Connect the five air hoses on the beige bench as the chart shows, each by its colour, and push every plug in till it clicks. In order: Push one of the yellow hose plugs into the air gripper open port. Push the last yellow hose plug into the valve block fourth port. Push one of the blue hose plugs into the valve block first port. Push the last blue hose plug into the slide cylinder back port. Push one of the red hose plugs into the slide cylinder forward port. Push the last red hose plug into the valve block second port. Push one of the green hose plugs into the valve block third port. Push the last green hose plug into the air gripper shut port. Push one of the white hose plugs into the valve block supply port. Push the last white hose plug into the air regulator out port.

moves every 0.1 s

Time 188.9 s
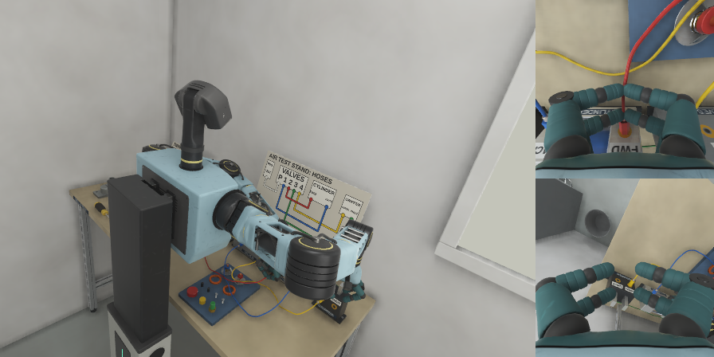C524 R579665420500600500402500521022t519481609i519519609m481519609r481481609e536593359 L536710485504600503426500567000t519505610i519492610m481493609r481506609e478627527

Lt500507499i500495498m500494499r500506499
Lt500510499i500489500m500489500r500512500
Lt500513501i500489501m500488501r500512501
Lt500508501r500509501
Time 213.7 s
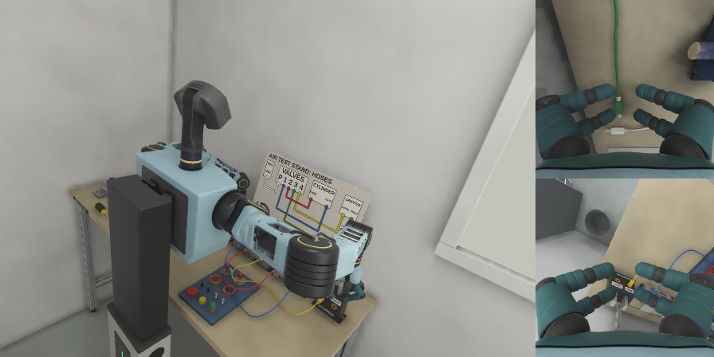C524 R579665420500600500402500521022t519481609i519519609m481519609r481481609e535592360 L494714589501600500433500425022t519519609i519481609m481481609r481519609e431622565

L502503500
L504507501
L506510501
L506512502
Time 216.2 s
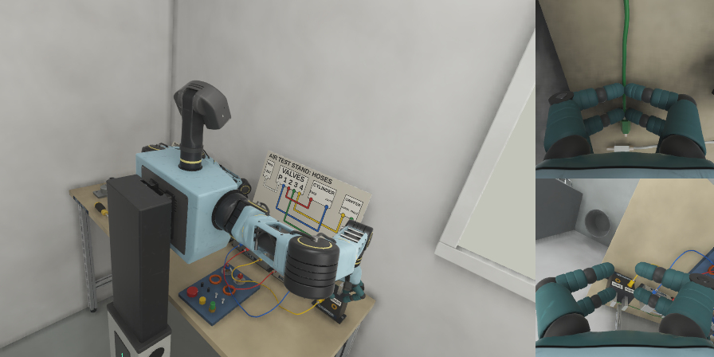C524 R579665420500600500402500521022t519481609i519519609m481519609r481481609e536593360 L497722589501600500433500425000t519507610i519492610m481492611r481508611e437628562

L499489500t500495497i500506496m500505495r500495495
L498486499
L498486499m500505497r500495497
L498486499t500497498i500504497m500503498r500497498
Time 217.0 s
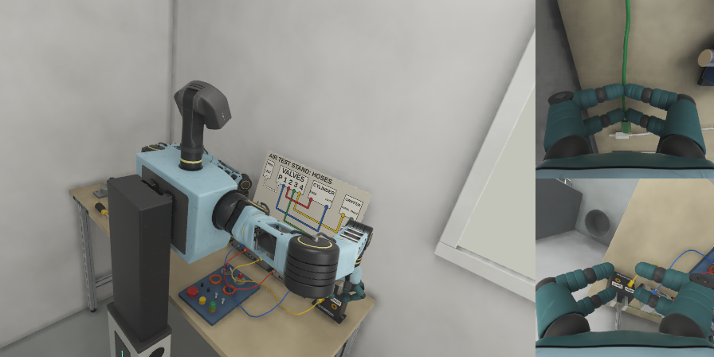C524 R579665420500600500402500521022t519481609i519519609m481519609r481481609e535592360 L497715589501600500433500425000t519506610i519492610m481492610r481508610e434624564

hold
hold
hold
L494491503
L488482507500501500500e490487504
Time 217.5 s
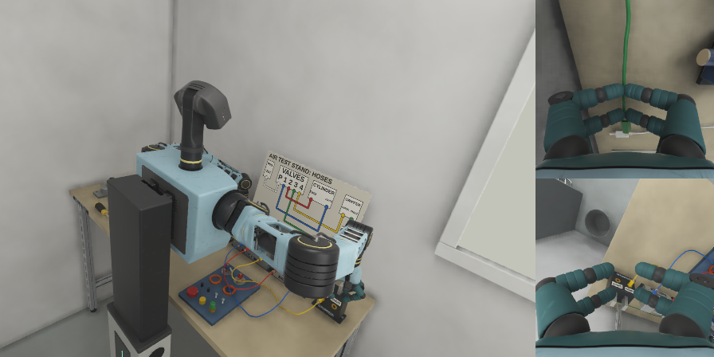C524 R579665420500600500402500521022t519481609i519519609m481519609r481481609e535592360 L497715590501600500433500425000t519506610i519492610m481492610r481508610e434624564

L480469512
L474459516500502500500
L472450516500503500500
L473444514500504501500
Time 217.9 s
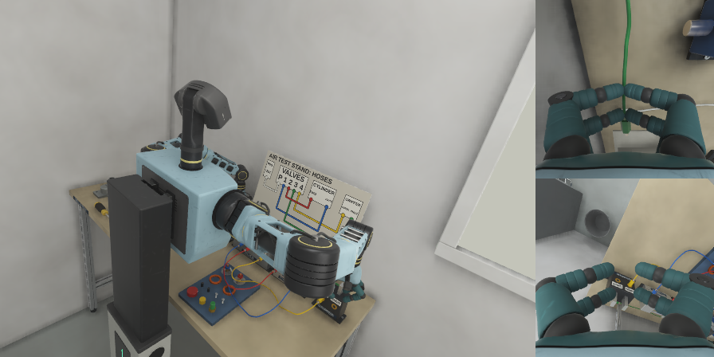C524 R579665420500600500402500521022t519481609i519519609m481519609r481481609e535592360 L491704594501600500432501427000t519506610i519492610m481492610r481508610e426617566

L477440510503508503500i500505497m500504497r500496497
L480437507506511506500e479469500
L485436504509515507500i500506497m500505497r500495497
L487435503510516508500t500496497i500506496
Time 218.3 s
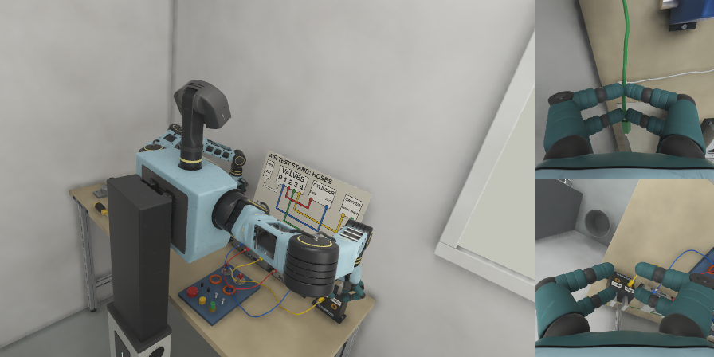C524 R579665420500600500402500521022t519481609i519519609m481519609r481481609e536592360 L484685597498600506425502434000t519506610i519492610m481492610r481508610e418608567

L488435502511517508500
L489435502511517509500
L491435502511517509500e493473495
L492435501511517509500
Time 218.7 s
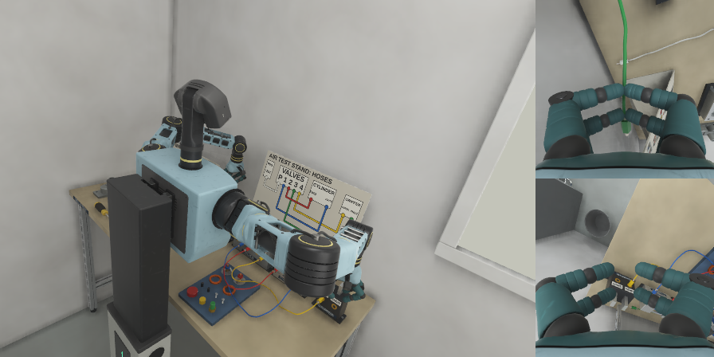C524 R579665420500600500402500521022t519481609i519519609m481519609r481481609e536592360 L481666599493598518414503449000t519506610i519492610m481492610r481508610e413600566

L494435501512517509500
L495436500513518508500
L496439499515518506500e491478492
L496443499516518504500
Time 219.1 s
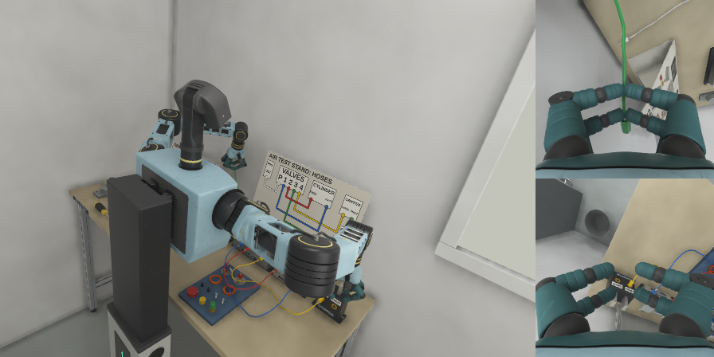C524 R579665420500600500402500521022t519481609i519519609m481519609r481481609e536592360 L480646599491594533406502466000t519506610i519492610m481492610r481508610e410593564

L495447499517518502500
L496450500517518502500
L496453500517518501500
L497455501517518501500i500505497
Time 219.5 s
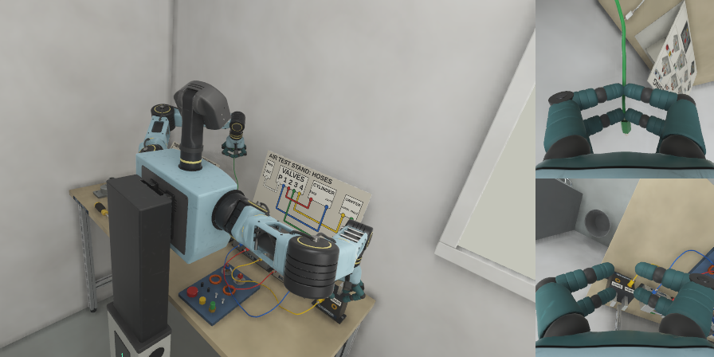C524 R579665420500600500402500521022t519481609i519519609m481519609r481481609e536593360 L479630600497586551401505486000t519506610i519492610m481492610r481508610e405589561

L498457500517518501500t500497498m500504498r500497498e481492492
L498457500517518501500
L498457500517518501500
L498456500518519501500
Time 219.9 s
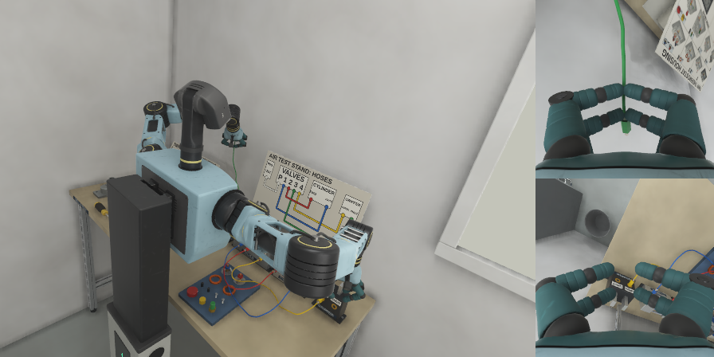C524 R579665420500600500402500521022t519481609i519519609m481519609r481481609e536592360 L479617600509576565400506506000t519506610i519492610m481493610r481508610e399587559

L498455500518519501500
L497453500517518500500
L497450500517518499500
L496447499516518498500
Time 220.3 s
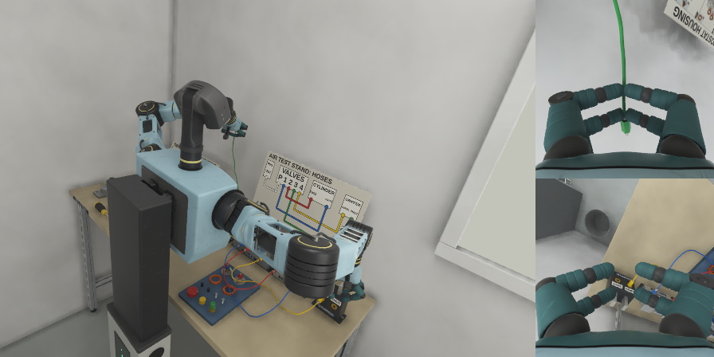C524 R579665420500600500402500521022t519481609i519519609m481519609r481481609e536592360 L479602601523563574404503527000t519506610i519492610m481493610r481508610e393588557

L497442498515519497500e480502490
L497439496514519495500
L497436495513519494500
L496435493512519494500
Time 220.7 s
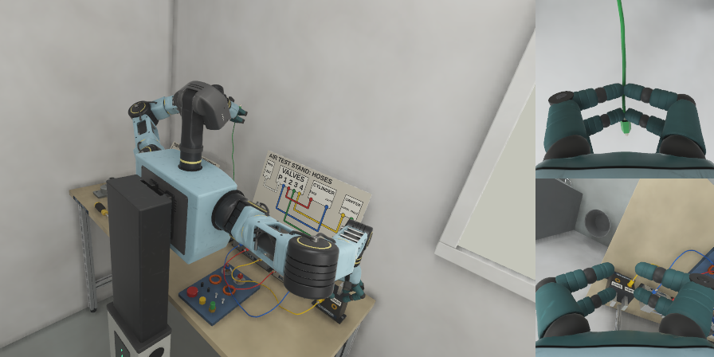C524 R579665420500600500402500521022t519481609i519519609m481519609r481481609e536593360 L479584600540550576411502546000t519506610i519492610m481493610r481508610e388588555

L496435492512518494500
L497437491511517494500
L497445492510515494500m500504497r500496497e495495495
L497456494508512495500
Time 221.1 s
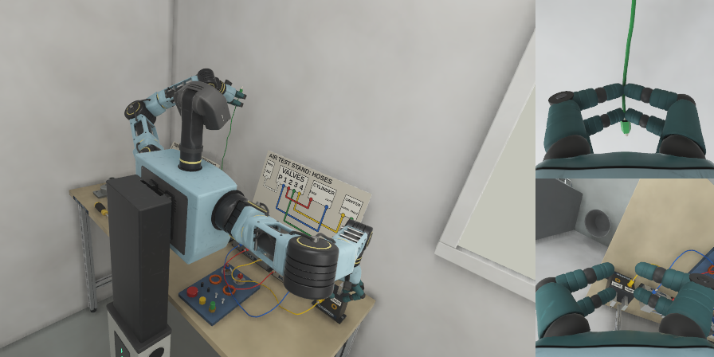C524 R579665420500600500402500521022t519481609i519519609m481519609r481481609e536593360 L479564598557539572421501562000t519506610i519492610m481493610r481508610e386587553

L497471495t500496497i500506496m500505496r500495496
L498484497503504498500
Lt500497498i500505497m500503498r500496498
Li500504497r500497498
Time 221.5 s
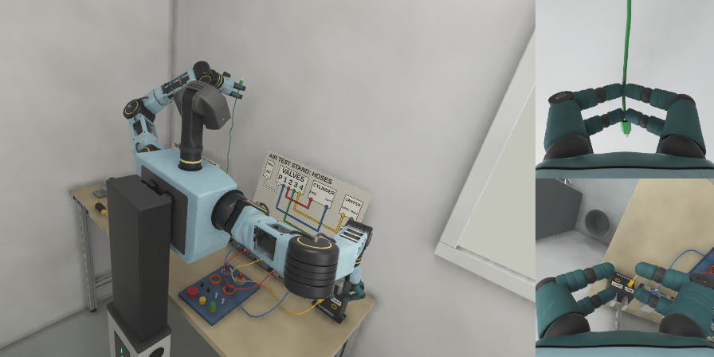C524 R579665420500600500402500521022t519481609i519519609m481519609r481481609e536593360 L479557597563534570426500567000t519506610i519492610m481493610r481507609e385586552

hold
hold
L498500499
hold
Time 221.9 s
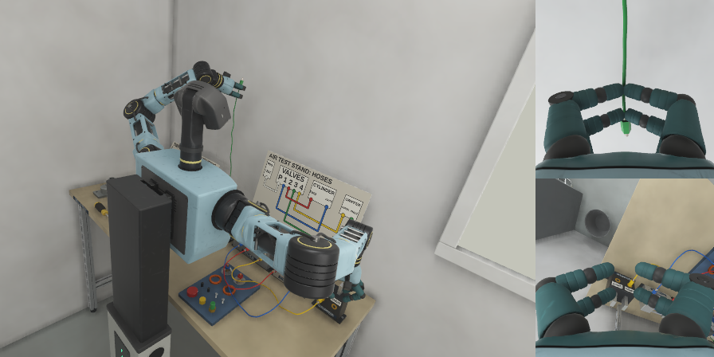C524 R579665420500600500402500521022t519481609i519519609m481519609r481481609e536593360 L479557597563534570426500567000t519506610i519492610m481493610r481508609e385587552

hold
hold
hold
hold
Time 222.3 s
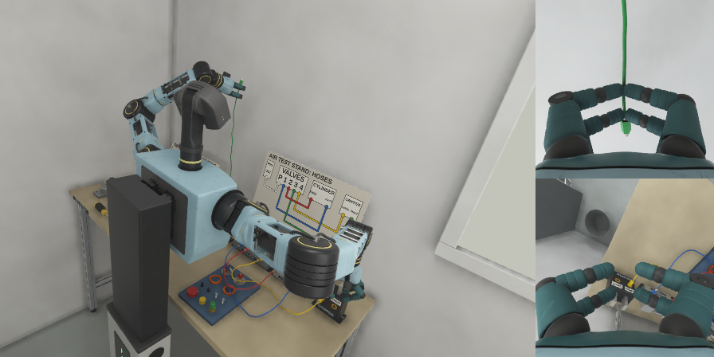C524 R579665420500600500402500521022t519481609i519519609m481519609r481481609e536593360 L479557597563534570426500567000t519506610i519492610m481493610r481508609e385587552

hold
hold
hold
hold
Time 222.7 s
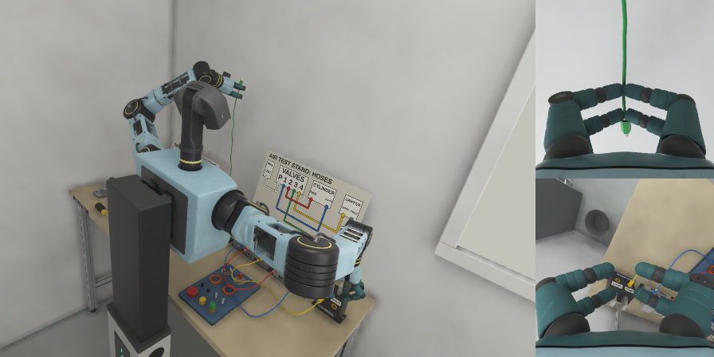C524 R579665420500600500402500521022t519481609i519519609m481519609r481481609e536593360 L479557597563534570426500567000t519506610i519492610m481493610r481508609e385587552

hold
hold
hold
hold
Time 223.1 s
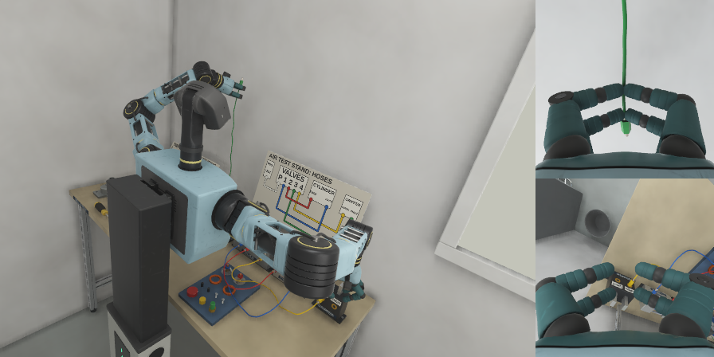C524 R579665420500600500402500521022t519481609i519519609m481519609r481481609e536593360 L479557597563534570426500567000t519506610i519492610m481493610r481508609e385587552

hold
hold
hold
hold
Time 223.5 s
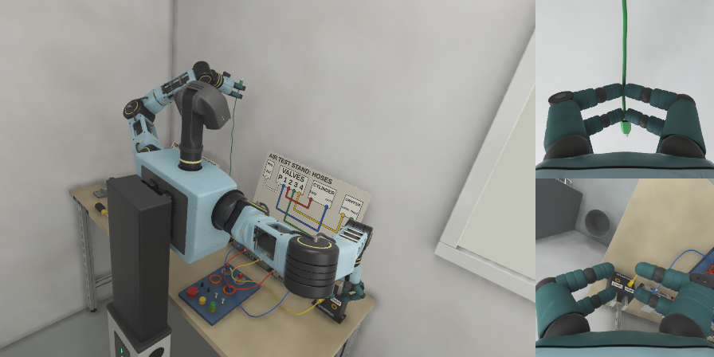C524 R579665420500600500402500521022t519481609i519519609m481519609r481481609e536593360 L479557597563534570426500567000t519506610i519492610m481493610r481508609e385587552

hold
hold
hold
hold
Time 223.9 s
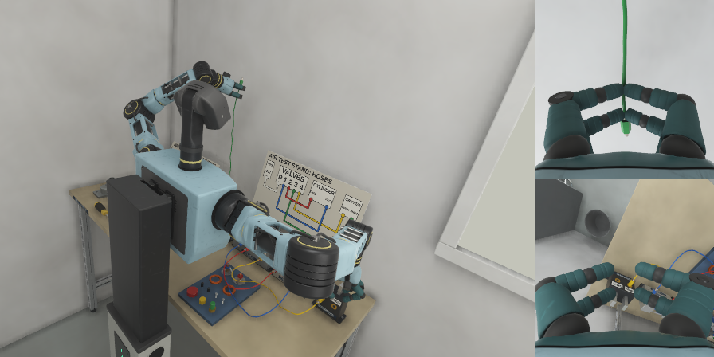C524 R579665420500600500402500521022t519481609i519519609m481519609r481481609e536593360 L479557597563534570426500567000t519506610i519492610m481493610r481508609e385587552

hold
hold
hold
hold
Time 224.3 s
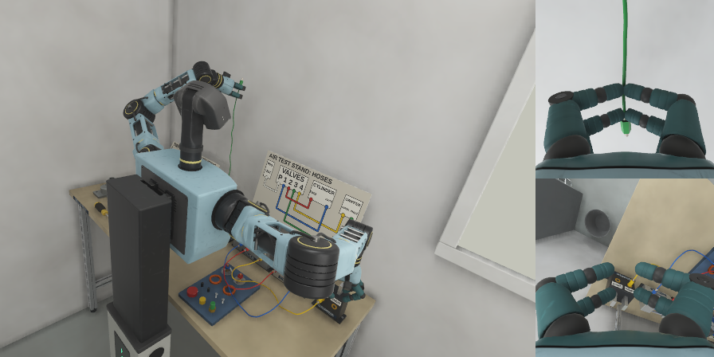C524 R579665420500600500402500521022t519481609i519519609m481519609r481481609e536593360 L479557597563534570426500567000t519506610i519492610m481493610r481508609e385587552

hold
hold
hold
hold
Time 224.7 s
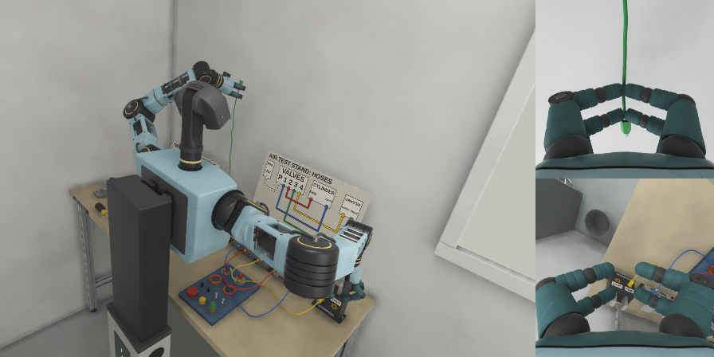C524 R579665420500600500402500521022t519481609i519519609m481519609r481481609e536593360 L479557597563534570426500567000t519506610i519492610m481493610r481508609e385587552

hold
hold
hold
hold
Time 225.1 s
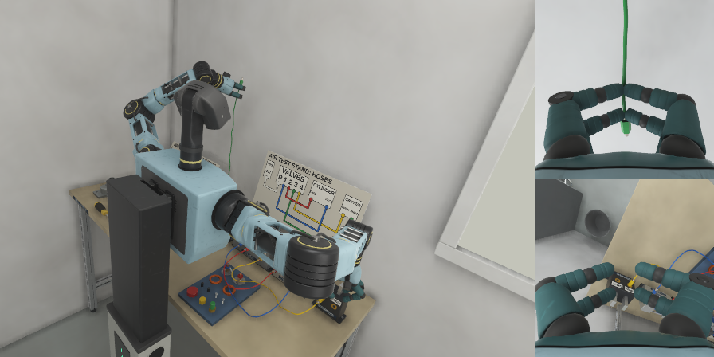C524 R579665420500600500402500521022t519481609i519519609m481519609r481481609e536593360 L479557597563534570426500567000t519506610i519492610m481493610r481508609e385587552

hold
hold
hold
hold
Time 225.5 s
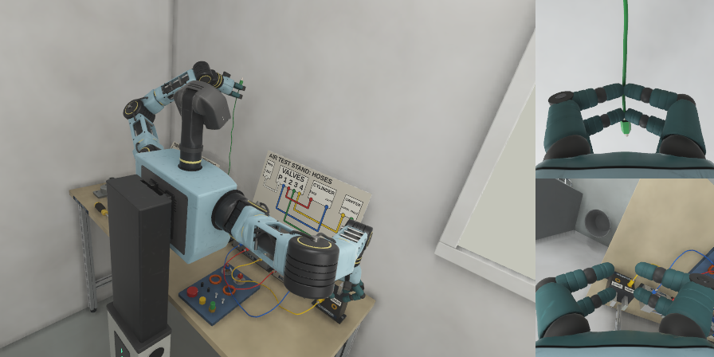C524 R579665420500600500402500521022t519481609i519519609m481519609r481481609e536593360 L479557597563534570426500567000t519506610i519492610m481493610r481507609e385587552

hold
hold
hold
hold
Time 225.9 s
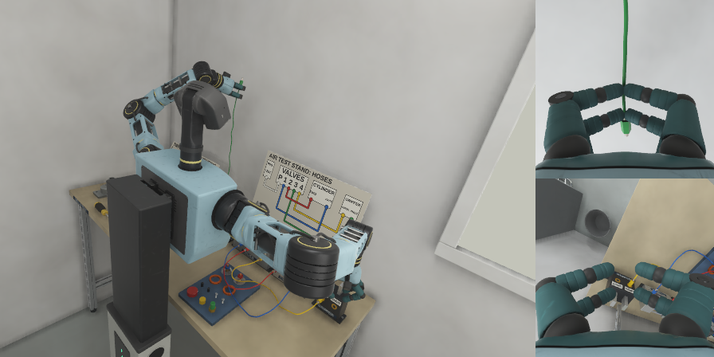C524 R579665420500600500402500521022t519481609i519519609m481519609r481481609e536593360 L479557597563534570426500567000t519506610i519492610m481493610r481507609e385587552

hold
hold
hold
hold
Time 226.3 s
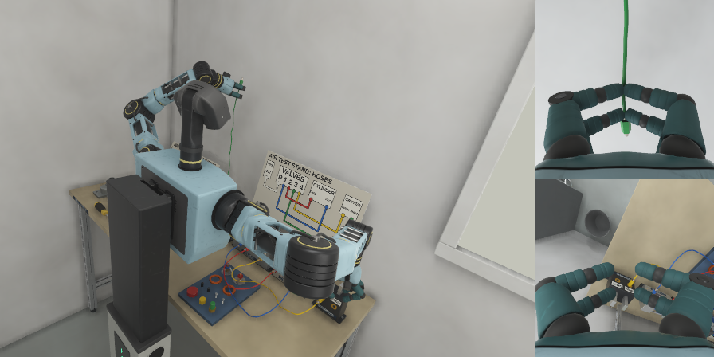C524 R579665420500600500402500521022t519481609i519519609m481519609r481481609e536593360 L479557597563534570426500567000t519506610i519492610m481493610r481507609e385587552

hold
hold
hold
hold
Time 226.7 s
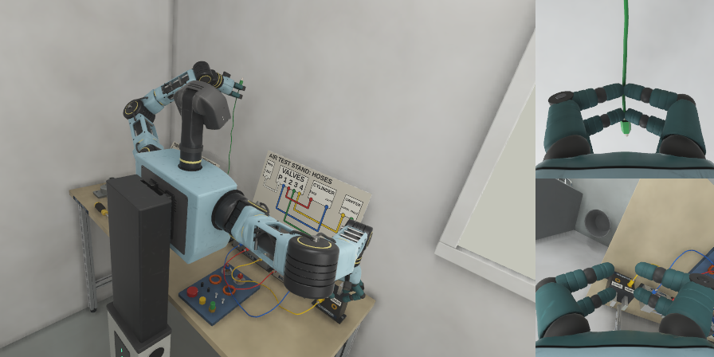C524 R579665420500600500402500521022t519481609i519519609m481519609r481481609e536593360 L479557597563534570426500567000t519506610i519492610m481493610r481507609e385587552

hold
L497493498500501499500
L494486496501503499500
L489477494502505498500
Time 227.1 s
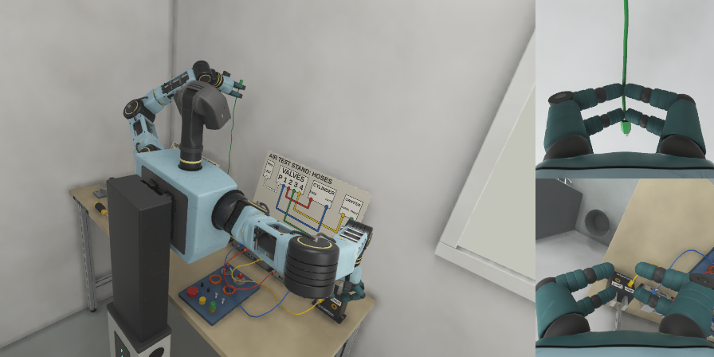C524 R579665420500600500402500521022t519481609i519519609m481519609r481481609e536593360 L478556597564534569426501567000t519506610i519492610m481493610r481507609e385586552

L485472490502508498500
L480475484502512498500
L476481477502516498500
L474488472501518499500
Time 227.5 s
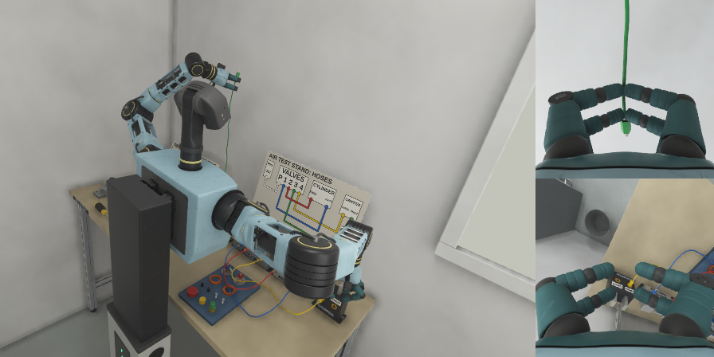C524 R579665420500600500402500521022t519481609i519519609m481519609r481481609e536593360 L474548593571531563434501575000t519506610i519492610m481493610r481507609e383587551

L473493468501518499500
L473496466500517500500
L473498465500517500500i500505497r500496498
L474498465500517500500m500504497
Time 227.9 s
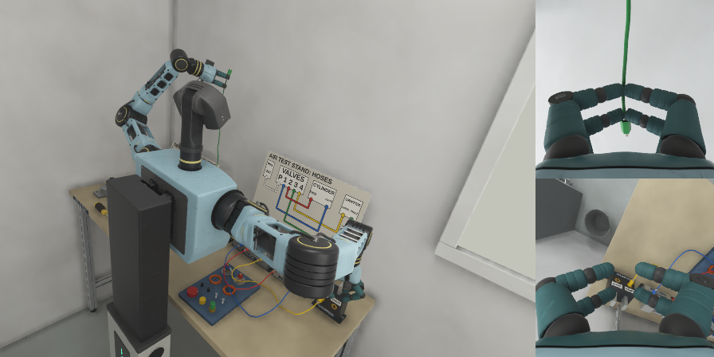C524 R579665420500600500402500521022t519481609i519519609m481519609r481481609e536593360 L465547583582530549448501586000t519506610i519492610m481493610r481507609e377593550

L475499465500517500500t500496497i500506496r500495497
L475499465500517501500m500505496
L476500465500518501500
L479500464500520501500
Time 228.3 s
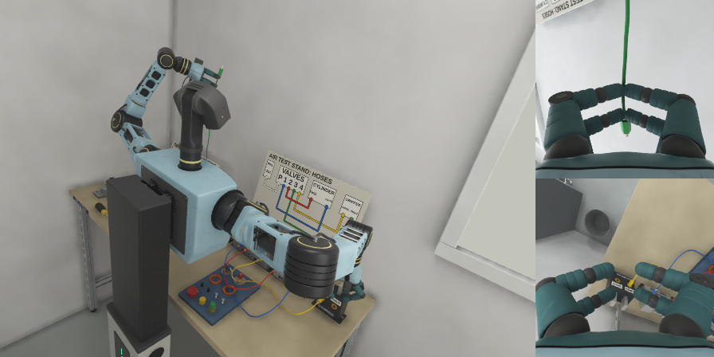C524 R579665420500600500402500521022t519481609i519519609m481519609r481481609e536593360 L458546573589530534464500593000t519506610i519492610m481493610r481507609e374598548

L482500462500521501500
L486501460500521502500
L490501459500521502500
L495501458500520502500
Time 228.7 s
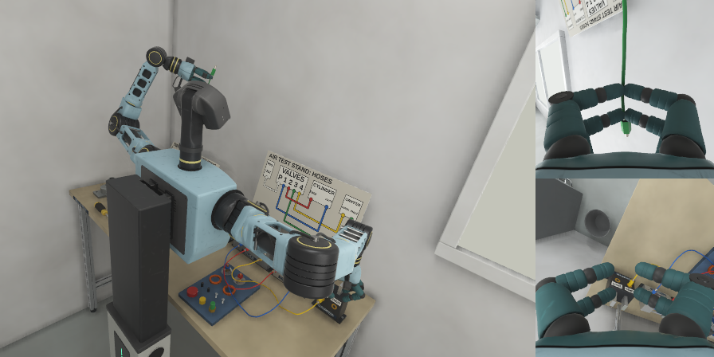C524 R579665420500600500402500521022t519481609i519519609m481519609r481481609e536593360 L453547561594531515485500599000t519506610i519492610m481493610r481507609e372600547

L499502458499520502500
L503502459499521502500
L507503459499521502500
L512504461500520502500
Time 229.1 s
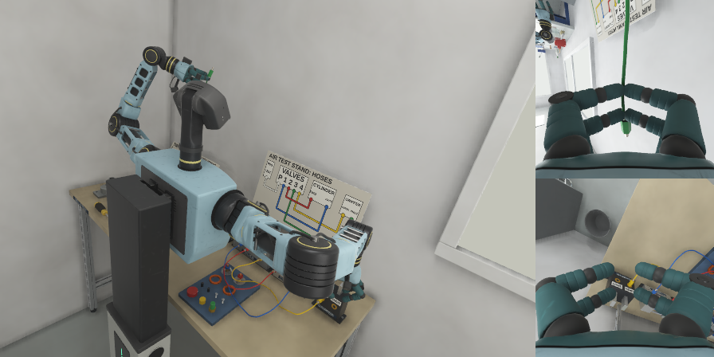C524 R579665420500600500402500521022t519481609i519519609m481519609r481481609e536593360 L453547548594532495506500600000t519506610i519492610m481493610r481507609e372600547

L516506463500518503500
L520508465500515503500
L522510467500513503500
L521510472500510502500
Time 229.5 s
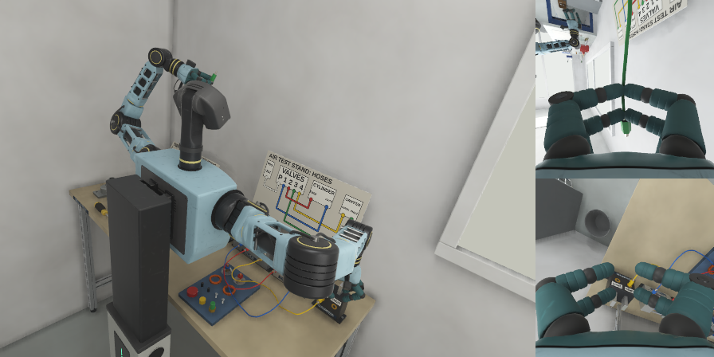C524 R579665420500600500402500521022t519481609i519519609m481519609r481481609e536593360 L458549537591535479522500597000t519506610i519492610m481493610r481507609e373598548

L518509478500508502500
L512506486
Lm500504497r500496497
Lt500497498i500504497m500503498r500497498
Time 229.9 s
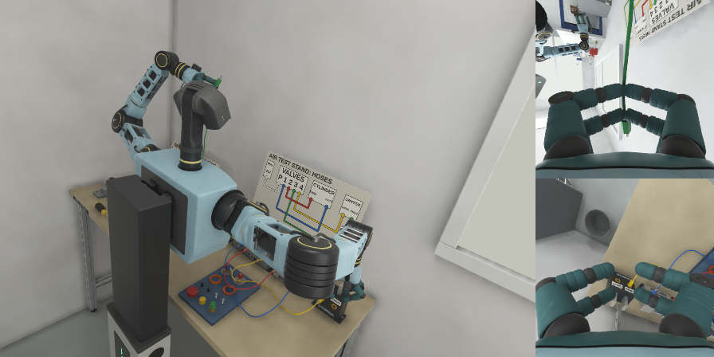C524 R579665420500600500402500521022t519481609i519519609m481519609r481481609e536593360 L463552531589537473529500596000t519506610i519492610m481493610r481507609e374597549

hold
hold
hold
hold
